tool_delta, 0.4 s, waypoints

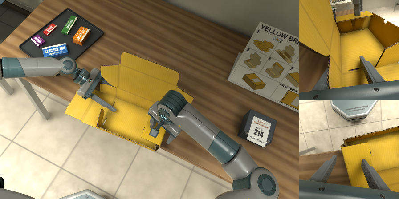R 130 980 346, 0 100 0, -73 0 69, 77. L -49 1062 511, 80 49 -35, -41 2 -91, 65. Base. Camera 1861, 8 89 45, 100 -9 0

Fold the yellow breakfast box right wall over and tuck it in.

R522499502500501540499 L495501503500499501499 B500500500
